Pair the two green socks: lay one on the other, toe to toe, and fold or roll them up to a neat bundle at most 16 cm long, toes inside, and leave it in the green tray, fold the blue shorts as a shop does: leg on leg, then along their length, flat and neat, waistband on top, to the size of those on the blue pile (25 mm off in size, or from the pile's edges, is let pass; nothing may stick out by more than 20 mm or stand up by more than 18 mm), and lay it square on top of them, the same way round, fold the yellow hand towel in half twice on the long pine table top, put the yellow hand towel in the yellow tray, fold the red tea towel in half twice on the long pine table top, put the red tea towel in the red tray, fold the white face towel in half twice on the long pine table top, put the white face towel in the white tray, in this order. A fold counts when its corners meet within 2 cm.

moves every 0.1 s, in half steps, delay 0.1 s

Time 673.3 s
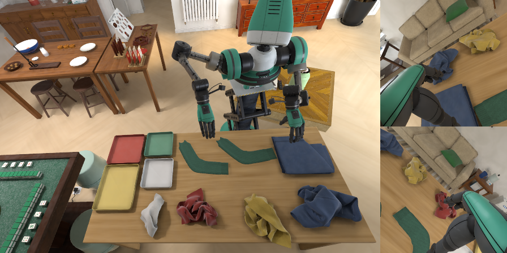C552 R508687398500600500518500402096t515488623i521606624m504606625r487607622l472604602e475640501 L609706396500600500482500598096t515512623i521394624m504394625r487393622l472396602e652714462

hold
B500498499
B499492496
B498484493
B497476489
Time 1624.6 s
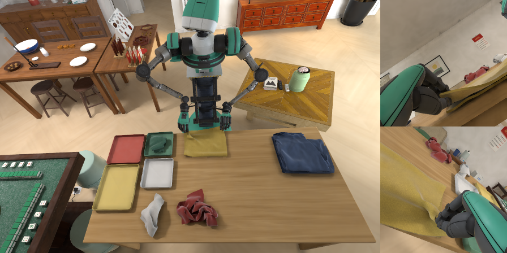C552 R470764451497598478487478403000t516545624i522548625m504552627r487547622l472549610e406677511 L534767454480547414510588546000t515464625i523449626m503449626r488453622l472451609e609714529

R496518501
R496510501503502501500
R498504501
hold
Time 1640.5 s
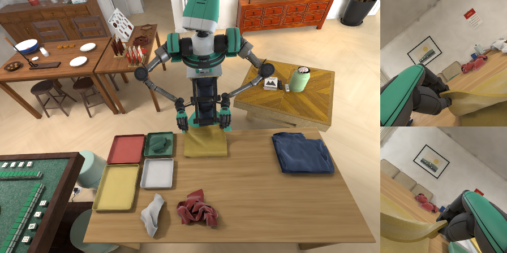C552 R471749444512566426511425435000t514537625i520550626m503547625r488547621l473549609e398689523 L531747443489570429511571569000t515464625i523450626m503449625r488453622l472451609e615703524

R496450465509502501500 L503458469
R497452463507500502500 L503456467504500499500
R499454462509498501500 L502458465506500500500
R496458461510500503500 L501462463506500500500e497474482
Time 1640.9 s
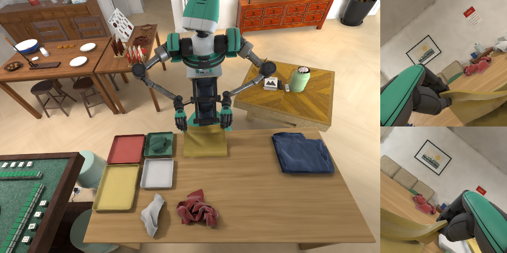C552 R471740437512571430511429430000t514537625i520550626m503547625r488547621l473549609e396682522 L532739436490572431511569571000t515464625i523450626m503449625r488453622l472451609e615699522

R495460459510500503500 L501464461506500500500
R495464459510500503500 L501464457506500500500
R496464455511500502500 L502466454508500499500
R496460450511500502500e512466481 L503464452510500498500
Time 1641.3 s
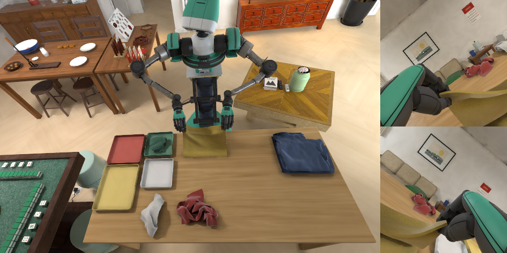C552 R469732428510576436512435425000t514537625i520550625m503547625r488547621l473549609e396676521 L532731428490575435511566575000t515464625i523450626m503449625r488453622l472451609e614695518

R498462449511500502500e515464477 L501464451512500498500
R498468449511500502500e519468478 L501466446512500498500e482468470
R499472447511500502500e523470476 L502470444512500498500
R499474445511500502500e526470473 L501474444512500498500
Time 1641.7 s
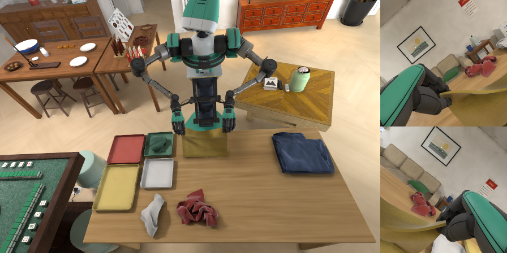C552 R469725417510581443513442420000t514537625i520550625m503547625r488547621l473549609e399670516 L533724417491581442512559580000t515464625i523450626m503449625r488453622l472451609e611689512

R497486448511500502500e528478472 L501486446512500498500
R497494446509502501500e531484474 L503492445510500498500
R497494441507502502500e536486471 L500494442508500499500
R499504441507500502500e543492467 L498506443506500500500
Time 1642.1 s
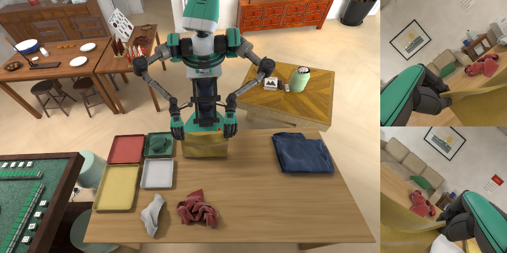C552 R468722406509586449513448416000t514537625i520550625m503547625r488547621l473549609e405665511 L533722405492586449513552585000t515464625i523450626m503449625r488453622l472451609e606684506

R499512441507500502500e546498468 L500514442506500500500
R497514441504500500500e548500469 L502514444506500498500
R500518449503500501500e545506472 L500518449
R500522455503500501500 L500524455502500499500
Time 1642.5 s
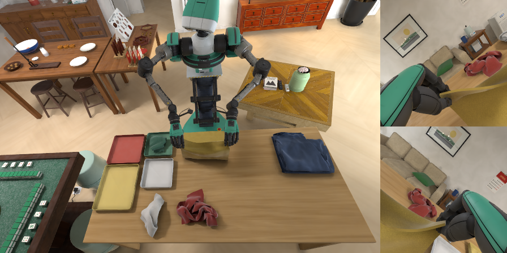C552 R468725393508588453514452413000t514537625i520550625m503547625r488547621l473549609e415664504 L533724393493588453514547587000t515464625i523450626m503449625r488453622l472451609e597682501

R500530466 L500530466
R499526475 L500526477
R500524487 L500526487
R500516494 L500516494
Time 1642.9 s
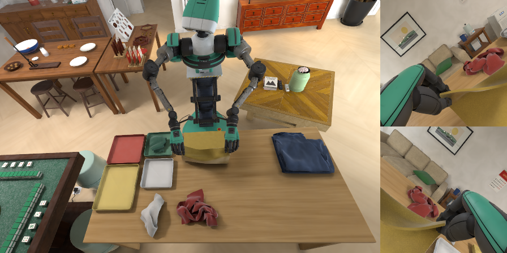C552 R468731386508589454514454413000t514537625i520550625m503547625r488547621l473549609e423667499 L532730386492588454514547587000t515464625i523450626m503449625r488453622l472451609e590684498

L501506497
hold
hold
hold
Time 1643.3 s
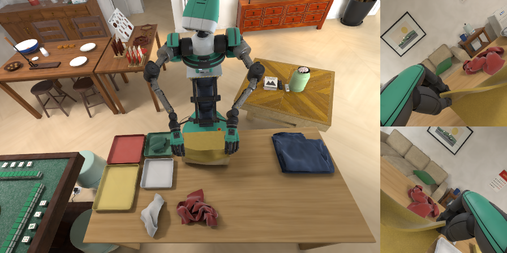C552 R468732386508588454514453413000t514537625i520550625m503547625r488547621l473549609e424670499 L532732385493588454514547587000t515464625i523450626m503449625r488453622l472451609e588685497

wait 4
R500498504 L501498504
R500494511 L502494510
R499488520 L501490519
R500486528 L500488528
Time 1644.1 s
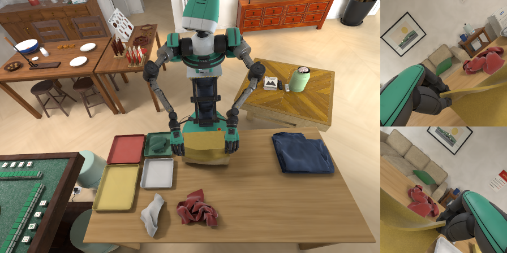C552 R468732387508588454514453413000t514537625i520550625m503547625r488547621l473549609e423669499 L533731386493588454514547587000t515464625i523450626m503449625r488453622l472451609e589685498

R501488536 L501488536
R501490542 L500490540
R502496544e466490519 L499496543500500500500e532498516
R502502544497500499500e469496520 L499502543498500501500e530500517
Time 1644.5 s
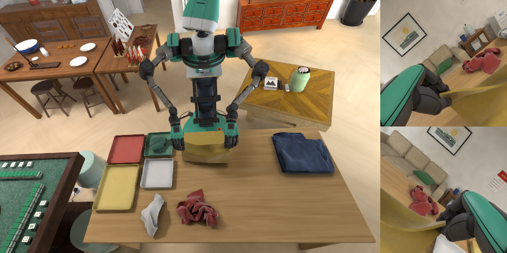C552 R468729395508588454514453413000t514538625i520550625m503547625r488547621l473549609e416667503 L533729394493588453514547587000t515464625i523450626m503449625r488453622l472451609e595686500

R500510545496500500500 L502508544496500501500
R500516545496500500500 L502514544494500500500
R500518545493500498500 L501518542492500501500
R499518543490500497500 L501520542492500501500
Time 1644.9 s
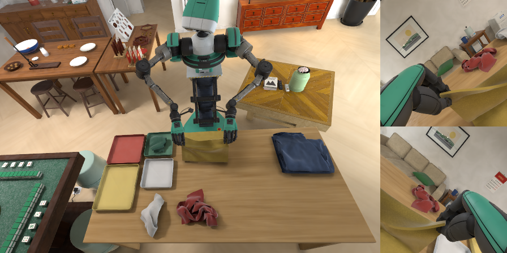C552 R468732404508587450514450415000t514538625i520550625m503547625r488547621l473549609e410669507 L533731403492586450513551585000t515464625i523450626m503449625r488453622l472451609e602687505

R499520543491500499500 L499522543492500501500
R501522542491500499500 L499522543490500502500
R500524540489500498500 L501524542490500502500e517520523
R500526540489500498500 L500526540490500502500e517520522
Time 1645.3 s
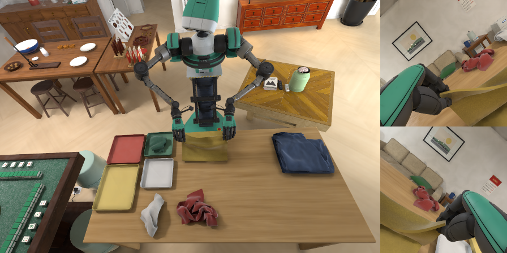C552 R468736413509583444513444418000t514538625i520550625m503547625r488547621l473549609e404675512 L533736412492582444513557581000t515464625i523450626m503449625r488453622l472451609e606693510

R500526540489500498500e485524518 L499526539488500502500e513524523
R499528539489500498500e489524517 L499528539488500502500e511526524
R501526538489498498500e491524516 L501526538488500502500
R501530538489498498500e493526515 L502530540488500502500
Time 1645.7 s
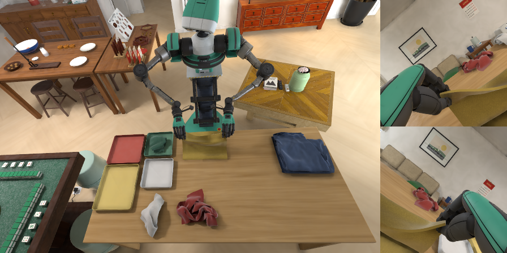C552 R468741421510577437512437424000t514538625i520550625m503547625r488547621l473549609e401681517 L533741420490577437512564576000t515464625i523449626m503449625r488453622l472451609e609698515

R499530539489500498500e495526515 L501530538488500502500
R501530538489500498500e496526512 L499528539490500502500
R501530536490500497500e498524511 L501530536490500502500
R500532534490500497500e499524509 L501532536490500502500
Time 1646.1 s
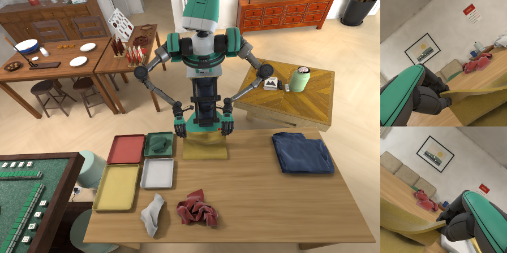C552 R469748429511572431512430429000t514538625i520550626m503547625r488547621l473549609e399686520 L533747428489572431511570571000t515464625i523449626m503449626r488453622l472451609e611703520

R500530534490500497500e503522507 L500530534490500502500
R500534534491500499500 L500532534492500501500
R500526528491500499500 L500526530492500501500
R500524523494500500500 L501526525494500500500
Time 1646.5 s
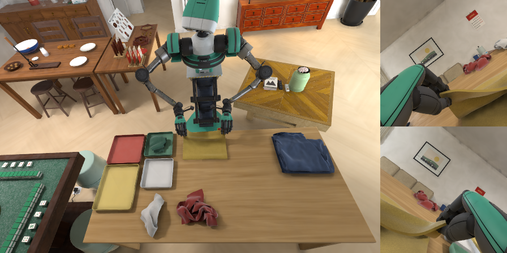C552 R469754436512567426511425434000t514538625i520550626m503547625r488547621l473549609e399691522 L533753435488567426510575566000t515464625i523449626m503449626r488453622l472451609e611707524

R502516516496500500500 L500516517496500500500
R502510510 L501510508
L501504504
R499500503
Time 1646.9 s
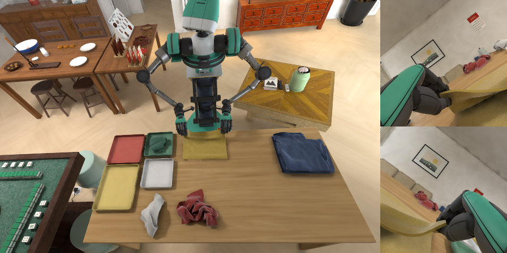C552 R469757439513565425510424436000t514538625i520550626m503547625r488547621l473549609e400694523 L533757438488565424510576564000t515464625i523449626m503449626r488453622l472451609e611709526

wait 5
R501500502 L500500500
R499502503 L499502503
R500504506503500501500 L500504504502500499500
R499506509505502502500 L500506506506500500500
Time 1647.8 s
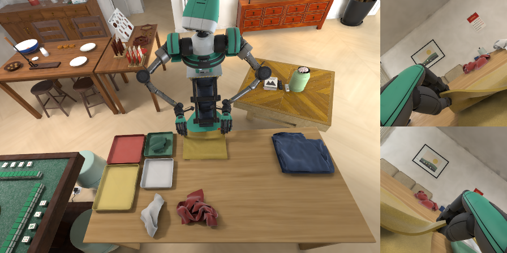C552 R469757440512565425510424436000t514538625i520550626m503547625r488547621l473549609e400694523 L533757439489565425510576564000t515464625i523449626m503449626r488453622l472451609e611709526

R499508513507502502500 L499508509508498499500
R499510515509502501500 L500510511508498499500
R499512515511502500500 L500512511508498499500
R501512515511502500500 L501514508510498498500
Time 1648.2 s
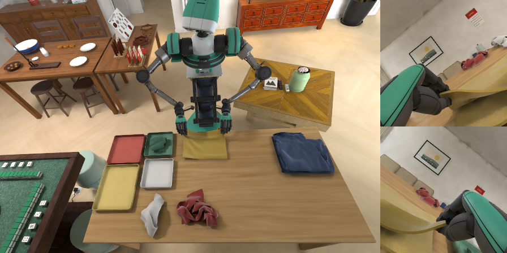C552 R469759442511568428510427432000t514538625i520550626m503547625r488547621l473549609e399694524 L533759441490568428510573568000t515464625i523449626m503449626r488453622l472451609e611709526

R499514513509502501500 L499514509510498498500
R499514513510504503500 L499512509510496498500
R499514513510504503500 L501512508510496498500
R500514513509504501500 L501512508510498498500
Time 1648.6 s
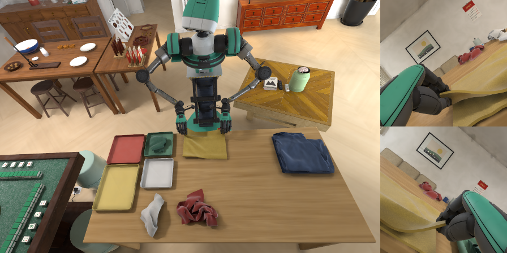C552 R468762445509574433509432427000t514538625i520550626m503547625r488547621l473549609e399694524 L533762443492573433509568573000t515464625i523449626m503449626r488453622l472451609e611710526

R500514513511504500500 L501514508511498500500
R500514511511504500500e504496494 L500516506510496498500
R499512509509504501500 L500514506508496499500
R500512506507504502500 L500512506506498500500
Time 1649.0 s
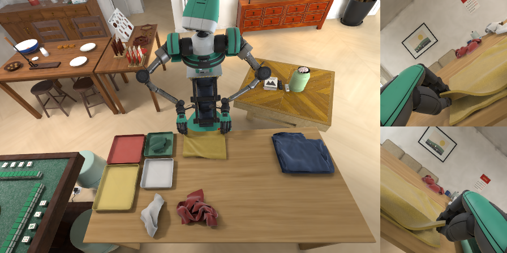C552 R468766448507578438508438422000t514538625i520550625m503547625r488547621l473549609e399694524 L534765444494578438508562578000t515464625i523449626m503449626r488453622l472451609e611710526

R500508504505504502500 L500508504506498500500
R499504503
R501500502502502499500 L500500500
hold
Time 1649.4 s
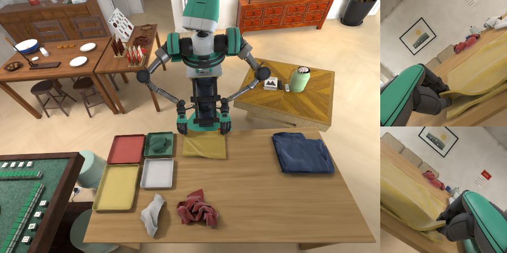C552 R468768449504581441506441420000t514538625i520550625m503547625r488547621l473549609e400694523 L534767445495581441507559581000t515464625i523449626m503449625r488453622l472451609e610710526

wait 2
L501498502
R500500500498500501500 L501496502
R499498498 L500496504498500501500
R497498499496500500500 L500494506494500500500e501498497
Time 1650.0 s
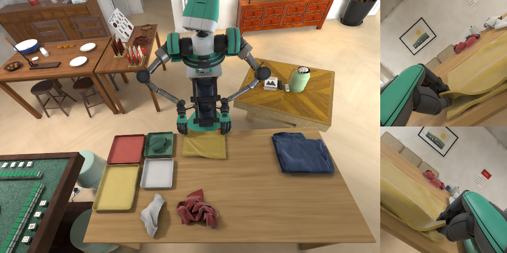C552 R468768449504581441506441420000t514538625i520550625m503547625r488547621l473549609e400694523 L534767446495581441507559581000t515464625i523449626m503449625r488453622l472451609e610710526

R497498497493502498500 L499494509494500500500
R497500499491502499500 L501494508492500501500
R499498498491502499500 L501498508492500501500
R498500501491502499500 L499502509492500501500
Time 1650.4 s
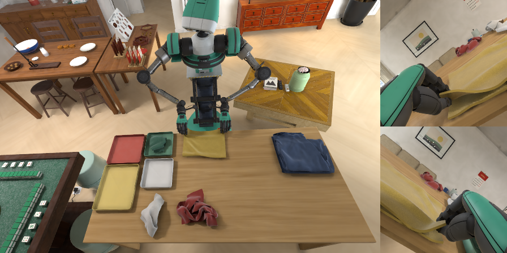C552 R468767448504578437505437422000t514538625i520550625m503547625r488547621l473549609e400695523 L534766447495578438506563578000t515464625i523449626m503449625r488453622l472451609e611710527

R499502503491502499500 L498504507492500501500
R499504503489502500500 L500506506489500500500
R500506500489502500500 L500506506487500500500
R500508500489502500500 L498508507488500502500
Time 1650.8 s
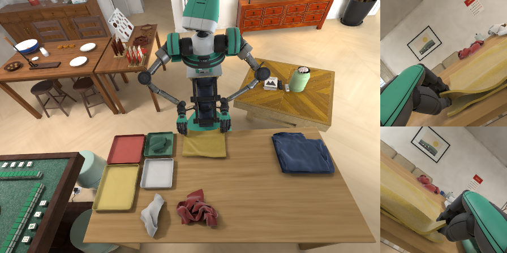C552 R467768449504573432503432427000t514538625i520550626m503547625r488547621l473549609e401698524 L534767448494574432506568573000t515464625i523449626m503449626r488453622l472451609e610712528

R499508503489502500500 L500510504490500502500
R499506503492500501500 L500510504492500501500
R501506502494500500500 L499508503494500500500
L499506503
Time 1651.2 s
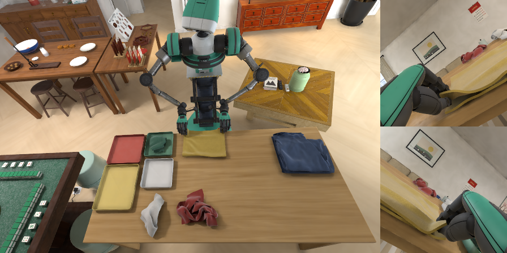C552 R467769449503568427503427432000t514538625i520550626m503547625r488547621l473549609e403701523 L534768449494568427506573568000t515464625i523449626m503449626r488453622l472451609e609714529

hold
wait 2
Rt503519493i500490496m501497498r500502500l499502501 Lt502478492i497512495m501505497r500498500l500499501
Rt502508497i501501500m501505500r499509501l499507501 L500498500t501490496i498502499m501497499r499492500l499493501
R499496498497500499500t501495499i500511500m500515500r500513500l499514501 L500496500497500499500t500503499i499490500m501489500r500485500l500484501
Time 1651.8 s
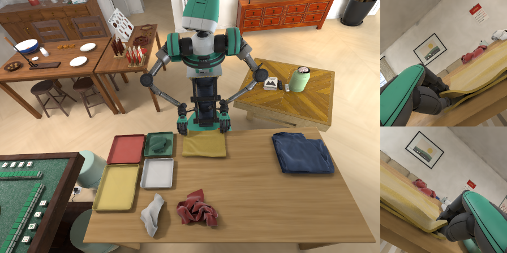C552 R468769449503567426503426433000t514538625i521550625m503547625r488547621l473549609e404701523 L534769449493567426506574567000t515464625i523449626m503448626r488453622l472451609e608715529

Rt500491500i499515500m501514500r500516500l500515500 L502494499t500508499i499489499m501487500r500484500l501486500
R500494500498500501500t500489500i499512498m501515500 L500496500498500501500t500510500i499485499m500488500l501489500
R500494500498500501500i500510499m501508500r500507500l501507499 L499494498498500501500t500507500i499491500m500494500r500494500l501494499
R501494497i500504500m500504500 L499494498i499496500m500499500
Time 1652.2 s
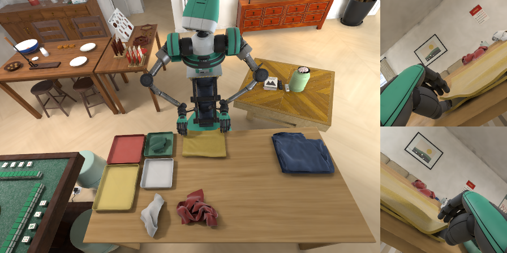C552 R467769448503566425502425434016t515531624i521562625m504562625r488563621l472565610e404701523 L534768449493566425506575566017t515469624i522439625m504436625r488437622l472436610e608715529

R501496497497500499500 L501492497498500501500
R500494500 Li500501500
R500496500498500501500i500499500 L500496500497500499500
R499496498498500501500t500501500 L500496500
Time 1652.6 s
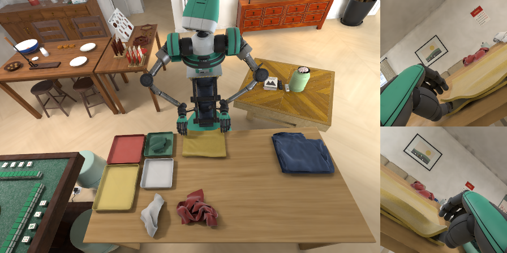C552 R468767448503565424502424435024t515527624i521566625m504566625r488566621l473568609e404701523 L534767449493565424505576565023t515472624i521434625m504435625r487434622l473432609e609715529

L500498500498500501500
hold
hold
hold
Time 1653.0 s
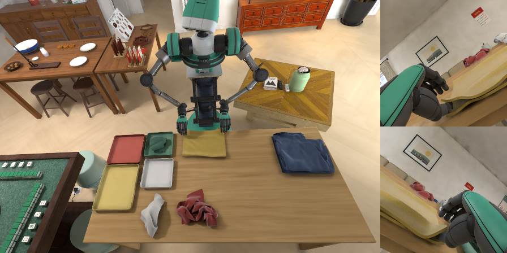C552 R467767448503564424502423436023t515528624i521565625m504566625r487566622l473568609e404701523 L534767449493564424506577564023t515472624i521435625m504435625r487434622l473432609e609715529

R500500504 L499498503
R501500508498500501500 L500498506498500501500
R501500515496500500500e501500497 L501500515496500500500
R499498520496500500500 L501502521
R499498526496500500500 L502500523496500501500
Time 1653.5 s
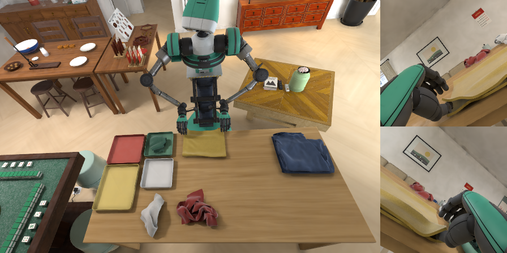C552 R467767449503563423502423437023t515528624i521565625m504566625r487566622l473568609e404701523 L534767450493563423506578563023t515472624i521435625m504435625r487434622l473432609e609715530

R499500530 L503498526
R499500532 L502500529
R498500535 L500498528e506496504
R499498537504500500500 L500496528504500499500
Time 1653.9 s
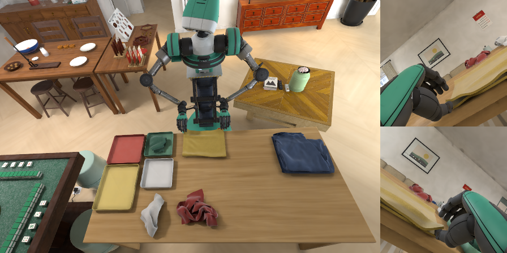C552 R467767455503562421502421438023t515528624i521565625m504566625r487566622l473568609e402702525 L534767456493562422505579562023t515472624i521435625m504435625r487434622l473432609e610716532

R501492536509500501500 L500494528510500498500
R501490532515500501500 L501490525515500499500
R500488523519500499500 L501486519516500498500
R500484511520500501500 L499484509521500499500
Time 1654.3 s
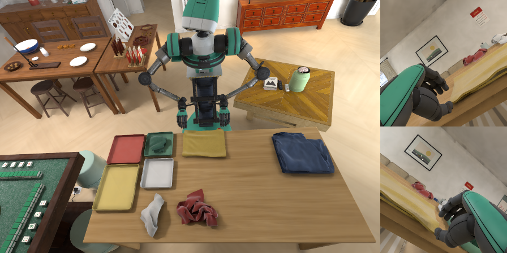C552 R467766463503567426502426433023t515528624i521565625m504566625r487566622l473568609e399700529 L534766461493567426506575566023t515472624i521435625m504435625r487434622l473432609e613714534

R501482502522500500500e485470501 L500484500523498498500
R500482496524500502500 L500480496525498497500
R500480496526500501500 L500480496527498498500
R500478496530500501500 L499476496530500500500
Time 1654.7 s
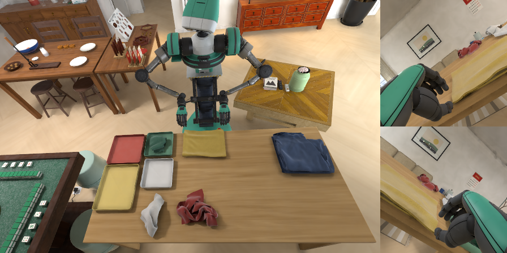C552 R467763465502578437503437422023t515528624i521565625m504566625r487566622l473568609e396694530 L534762463495578437506563578023t515472624i521435625m504435625r487434622l473432609e616710533

R502474493532502501500 L500474496532498499500
R502472489535502502500 L499472492533498498500
R502472489535500502500 L498474490535498497500e501472470
R501472487532500501500 L498474490533498498500
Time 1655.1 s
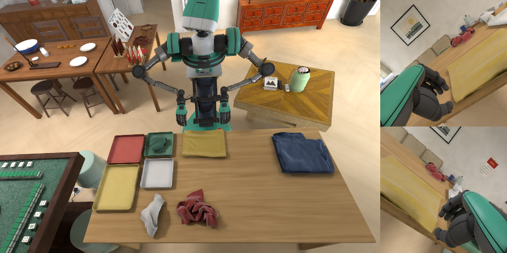C552 R467759464501590457502457410023t515528624i521565625m504566625r487566622l473568609e393688530 L534758462497590457505543590023t515472624i521435625m504435625r487434622l473432609e617705530

R502476489528502500500e501468485 L499476492529498498500
R501484491522502500500 L499482496521500499500
R502490495513500501500 L499490498515500499500
R502496499506500500500
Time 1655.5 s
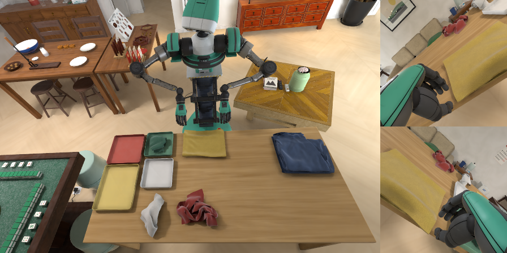C552 R468754462501597476502476403023t515528624i521565625m504566625r487566622l473568609e393681527 L534753461498597476505524597023t515472624i521435625m504435625r487434622l473432609e617700525

R500496500502500499500 L500498500
L500498500
hold
R500500500
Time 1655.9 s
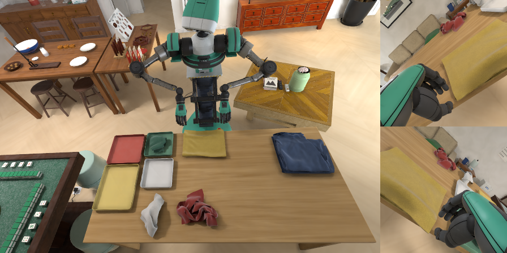C552 R468753462501598479502479402023t515528624i521565625m504566625r487566622l473568609e393681527 L534753461499598479505521598023t515472624i521435625m504435625r487434622l473432609e617700524

hold
L502500499
hold
hold
L500500500
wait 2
R501502502498500501500t500494500i500507500m500506500r500507500l500507500 L500502500t500506500i500494500m500493500r500493500l500494500
R500504506494498500500t500491500i500509500m500508500r500509500l500509500 L499502503498500501500t500509500i500491500m500491500r500491500l500491500
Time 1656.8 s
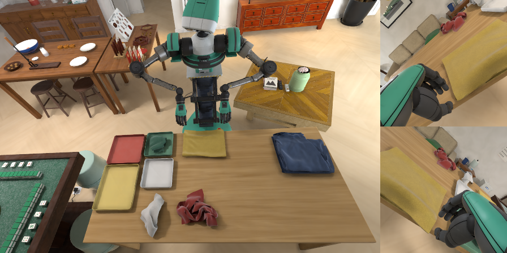C552 R468754462501598479502479402023t515528624i521565625m504566625r487566622l473568609e393681527 L534753461499598479505521598023t515472624i521435625m504435625r487434622l473432609e617700524

R500510513487498500500 L496504506494500500500t500508500
R500514517482498498500m500504500 L495506508491500499500
R501520521476496498500 L491508510487502500500
R501524521472494500500 L489510511484502502500
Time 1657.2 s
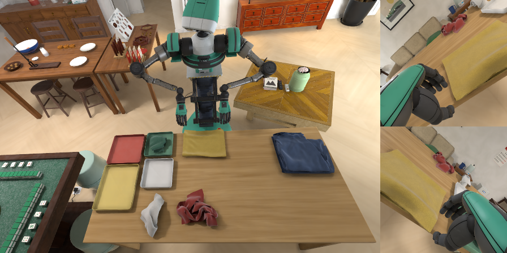C552 R468755464501596471503471404039t515520624i521574625m504574625r487575622l473577609e392683529 L534754462499597476505525597039t515480624i521426625m504426625r487426622l473423609e616701525

R503524518470494499500 L487512511484502502500
R504526516469494497500 L487510511481504501500
R502526512469496497500e511530500 L486510509479504501500
R503526507469496497500 L486512509479504501500
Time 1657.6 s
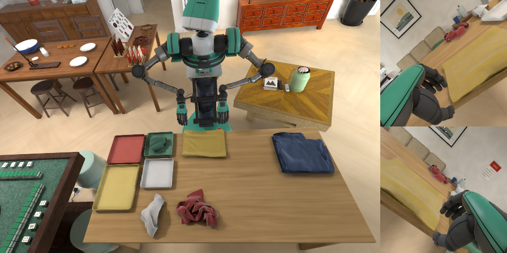C552 R469760467504587451507451413040t515519624i521574625m504574625r487575622l473577609e392690532 L531756464497593464507536593040t515481624i521426625m504426625r487425622l473423609e616705527

R503528501466494496500 L485512510477504502500
R502534499464492496500 L483514511474504503500
R502534495462494495500 L482512509472506504500e489522506
R504532492464494494500 L482512509471506502500e487520505
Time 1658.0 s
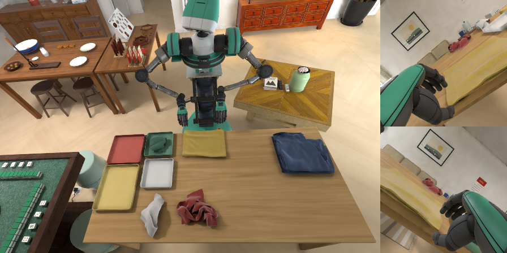C552 R469766467508573432508431428040t515519624i521574625m504574625r487575622l473577609e396697531 L528758465495585448509552585040t515481624i521426625m504426625r487425622l473423609e614709530

R505526490471494496500 L481514507471506502500e484522504
R504518488477496496500 L481512505474506503500
R502512489484498497500 L478512500478504504500
R501504487489500500500 L478512498482502503500
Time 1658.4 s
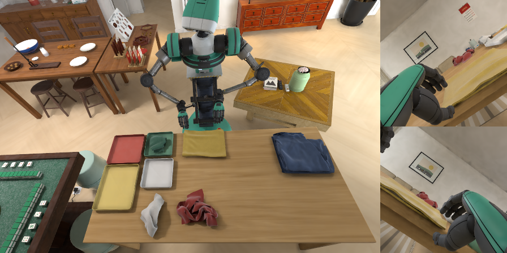C552 R470771464514555418508417445040t515519624i521574625m504574625r487575622l473577609e402706529 L523760466490573432511569572040t515481624i521426625m504426625r487425622l473423609e611714531

R503500484494500500500 L473512497484502502500
R502498482496500500500 L471512498484504504500
R499498481496500500500 L473510495486502503500
R499498481496500500500e510500488 L473510495486502503500
